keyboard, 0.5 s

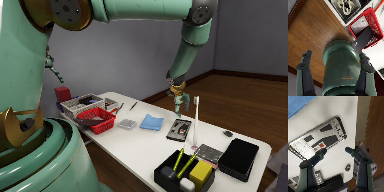R 144 308 595, 23 95 22, 71 -31 63, 33, tips 0 -22 97, 0 22 97. L -398 151 632, 0 100 0, 100 0 0, 83, tips 0 50 96, 0 -49 97. Camera 383, -2 35 93, 100 6 0

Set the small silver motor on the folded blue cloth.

R> d95 f5 s47 k3 e13 j2
